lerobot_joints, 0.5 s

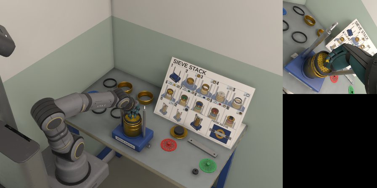R joints -9 -25 -29 138 2 29 -22, 373 -84 147, 0 0 -100, 100 0 0, 5, tips 13 29 104, 18 48 105, 4 44 105. Torso joints 427. Base. Camera -506 -713 1207, 63 42 -65, 56 -83 1
{"j1.pos": -9.2, "j2.pos": -24.8, "j3.pos": -28.9, "j4.pos": 138.0, "j5.pos": 1.9, "j6.pos": 29.2, "j7.pos": -22.5, "grip.pos": 6, "thumb_x.pos": 13.2, "thumb_y.pos": 28.8, "thumb_z.pos": 103.9, "index_x.pos": 17.8, "index_y.pos": 48.3, "index_z.pos": 105.0, "middle_x.pos": 3.7, "middle_y.pos": 43.7, "middle_z.pos": 105.2, "t1.pos": 427.2, "forward.pos": 0.0, "left.pos": 0.0, "turn_left.pos": 0.0}

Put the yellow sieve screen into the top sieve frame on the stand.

{"j1.pos": -10.4, "j2.pos": -23.4, "j3.pos": -30.7, "j4.pos": 139.8, "j5.pos": 3.0, "j6.pos": 26.0, "j7.pos": -24.1, "grip.pos": 0, "thumb_x.pos": 14.0, "thumb_y.pos": 39.9, "thumb_z.pos": 100.2, "index_x.pos": 17.4, "index_y.pos": 41.0, "index_z.pos": 102.2, "middle_x.pos": 3.7, "middle_y.pos": 41.2, "middle_z.pos": 103.9, "t1.pos": 427.2, "forward.pos": 0.2, "left.pos": 0.2, "turn_left.pos": 0.0}
